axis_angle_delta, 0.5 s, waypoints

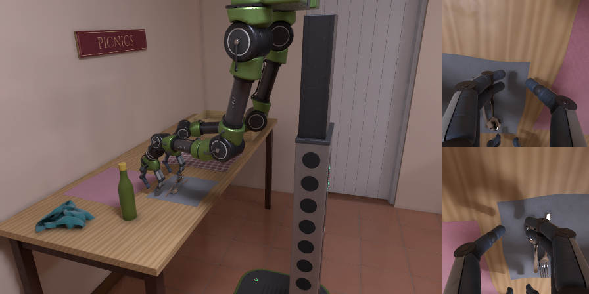R 569 -90 46, 0 0 -100, -100 0 0, 33, tips 0 -26 145, 12 24 147, -12 24 147. L 576 103 50, 0 0 -100, 100 0 0, 33, tips 0 26 145, 12 -25 147, -12 -25 147. Base. Camera -222 1261 726, 35 -87 -34, -93 -36 -3

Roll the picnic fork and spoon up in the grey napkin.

right position: 0.5 -1.5 -2.9; rotation: -0.08 -0.99 -0.11 0.1; gripper: 3.3; thumb: 0.0 0.0 0.0; index: 0.0 0.0 0.0; middle: 0.0 0.0 0.0
left position: 0.2 -0.2 -3.3; rotation: -0.07 -0.21 0.97 0.5; gripper: 3.3; thumb: 0.0 0.0 0.0; index: 0.0 0.0 0.0; middle: 0.0 0.0 0.0
base: 0.0 0.0 0.0
